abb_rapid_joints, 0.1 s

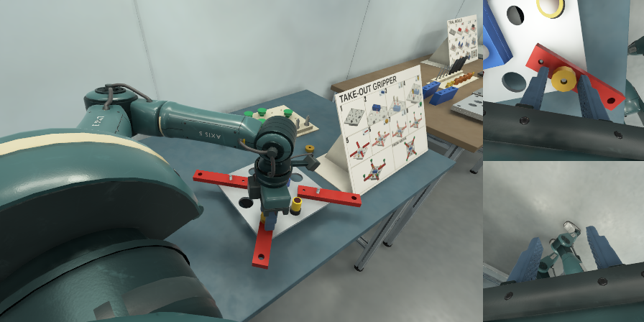R joints 98 97 -94 124 -89 93 -110, 309 -421 167, 0 0 -100, -68 -73 0, 60. L joints 61 71 -71 129 -103 89 23, 338 277 91, 0 0 -100, -55 -83 0, 41. Torso joints 407. Base. Head 50 40. Camera 84 65 524, 49 59 -64, 76 -64 0
T_ROB_R: MoveAbsJ [97.7,96.9,-94.4,123.9,-89.2,93.1,-110.1], vmax, fine, tool0;
T_ROB_R: g_MoveTo 60.4;
T_ROB_L: MoveAbsJ [60.8,71.0,-71.1,129.0,-102.9,89.1,22.9], vmax, fine, tool0;
T_ROB_L: g_MoveTo 40.7;
Set_torso [406.6];
Set_base [0.0,0.0,0.0];
Set_head [49.9,40.0];

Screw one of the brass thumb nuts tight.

T_ROB_R: MoveAbsJ [97.7,96.8,-94.4,123.9,-89.1,93.2,-110.1], vmax, fine, tool0;
T_ROB_L: MoveAbsJ [60.6,70.8,-70.8,128.9,-102.8,89.3,51.9], vmax, fine, tool0;
Set_base [0.2,0.0,0.0];
